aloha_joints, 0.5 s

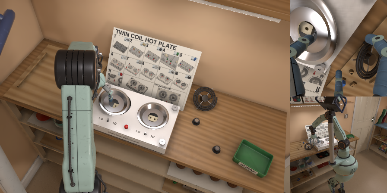R joints -25 24 104 -7 46 -61, 428 195 75, 0 -3 -100, 0 100 -3, 117, tips 0 -64 147, 59 34 146, -58 34 147. Torso joints 275. Base. Camera -177 -218 1030, 57 17 -80, 35 -94 5
[-0.433, 0.412, 1.812, -0.116, 0.805, -1.064, 0.82, 0.000, -0.064, 0.147, 0.059, 0.034, 0.146, -0.058, 0.034, 0.147, 0.275, 0.000, 0.000, 0.000]

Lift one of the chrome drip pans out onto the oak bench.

[-0.443, 0.410, 1.811, -0.156, 0.817, -1.027, 0.68, 0.000, -0.055, 0.147, 0.047, 0.028, 0.147, -0.049, 0.028, 0.147, 0.275, 0.000, 0.000, 0.000]
